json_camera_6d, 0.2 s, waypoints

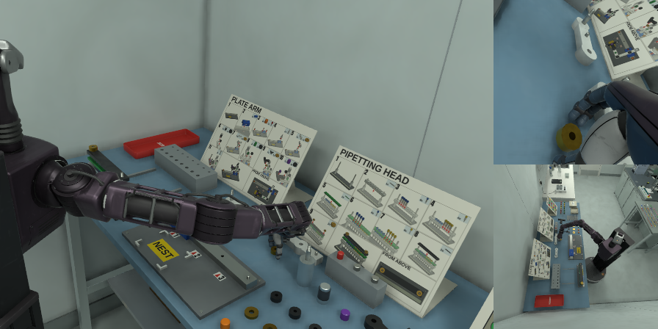R 82 241 1272, -7 89 45, -17 -46 87, 42, tips 12 12 104, 20 66 105, 6 67 105, -9 34 55, -18 33 50. Base. Camera 800, 7 -89 -45
{"arm": {"position": [0.082, 0.241, 1.272], "rotation": [-0.983, 0.016, -0.182, -0.169, -0.459, 0.872], "gripper": 0.042, "thumb": [0.012, 0.012, 0.104], "index": [0.020, 0.066, 0.105], "middle": [0.006, 0.067, 0.105], "ring": [-0.009, 0.034, 0.055], "little": [-0.018, 0.033, 0.050]}, "base": [0.000, 0.000, 0.000]}

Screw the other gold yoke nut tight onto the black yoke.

{"arm": {"position": [0.082, 0.241, 1.272], "rotation": [-0.983, 0.016, -0.182, -0.169, -0.460, 0.872], "gripper": 0.034, "thumb": [0.012, 0.016, 0.104], "index": [0.020, 0.061, 0.105], "middle": [0.006, 0.062, 0.105], "ring": [-0.009, 0.034, 0.054], "little": [-0.018, 0.033, 0.049]}, "base": [0.000, 0.000, 0.000]}
